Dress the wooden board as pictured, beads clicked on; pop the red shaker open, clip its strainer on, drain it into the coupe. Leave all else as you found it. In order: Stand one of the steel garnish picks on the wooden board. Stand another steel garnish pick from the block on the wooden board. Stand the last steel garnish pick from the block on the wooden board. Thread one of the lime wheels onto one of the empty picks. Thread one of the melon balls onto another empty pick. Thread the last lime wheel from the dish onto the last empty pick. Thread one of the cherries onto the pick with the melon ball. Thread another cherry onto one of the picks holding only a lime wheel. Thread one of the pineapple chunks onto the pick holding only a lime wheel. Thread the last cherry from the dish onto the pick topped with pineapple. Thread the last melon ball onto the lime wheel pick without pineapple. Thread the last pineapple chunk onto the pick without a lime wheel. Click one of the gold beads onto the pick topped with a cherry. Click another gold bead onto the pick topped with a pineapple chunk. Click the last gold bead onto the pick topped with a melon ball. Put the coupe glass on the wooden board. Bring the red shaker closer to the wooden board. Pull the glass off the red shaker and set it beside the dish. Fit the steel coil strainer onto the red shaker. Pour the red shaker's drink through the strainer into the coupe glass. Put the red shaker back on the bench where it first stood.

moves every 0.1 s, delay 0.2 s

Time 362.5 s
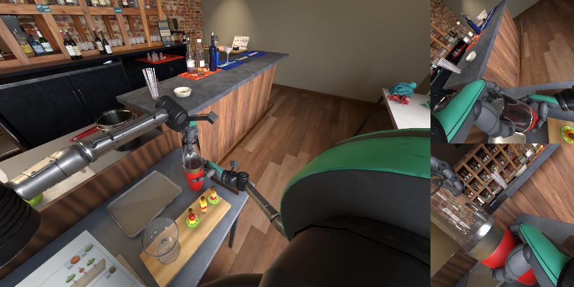C539 R473635364403512478478500597074t515505624i521596625m504593625r488593622l472592608e555606276 L476595365500600500491500400066t515494624i521414625m504412625r488412622l473406607e429543268 E464539

Lt500496500i500499500r500505500l500507501
Lt500495500i500504500m500502500r500503500l500505500
Lt501483498i499512499m500506499l500503500
Lt502470495i499519498m500510499r500504500
Lt502466493i499520498m500510499r500505499
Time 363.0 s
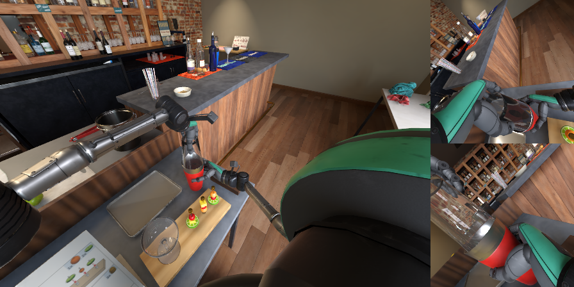C539 R473635364403512478478500597075t515505624i521597625m504593625r488593622l472592608e555606276 L476595365500600500491500400061t515490624i521415625m504412625r488418622l473416609e429543268 E464539

Lt502466492i499522497m501512498l500501500
L499499499t502465492r501505499l500503500
L500499497503500500500
L500498495505500501500m500512499
Rt503537494r500495500 L501498494506500502500
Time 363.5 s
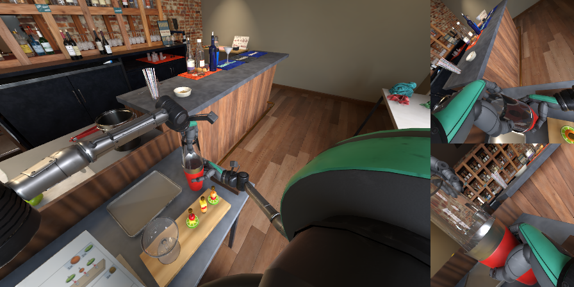C539 R473635364403512478478500597075t515505624i521597625m504593625r488593622l472592608e555606276 L476595364500600500491500400058t516488624i521417625m504413625r487419621l473419609e428543268 E464539

L501498494507500502500
L502497494507500501500
L502497494507500501500
Rt506537494r499494501 L502496494507500502500
L501497494507499502500
